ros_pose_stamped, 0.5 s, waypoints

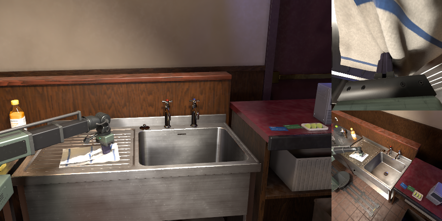R 485 -477 296, 4 -4 -100, 73 68 1, 0. Base. Camera -963 -677 966, 95 -8 -30, -9 -100 -1
pose: {position: {x: 0.4854, y: -0.4770, z: 0.2965}, orientation: {x: 0.399, y: 0.916, z: -0.008, w: 0.026}}
gripper: {position: 0.0000}
base: {forward: 0.0000, left: 0.0000, turn_left: 0.000}

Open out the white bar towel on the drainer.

pose: {position: {x: 0.4811, y: -0.4760, z: 0.3112}, orientation: {x: 0.382, y: 0.902, z: -0.056, w: 0.193}}
gripper: {position: 0.0150}
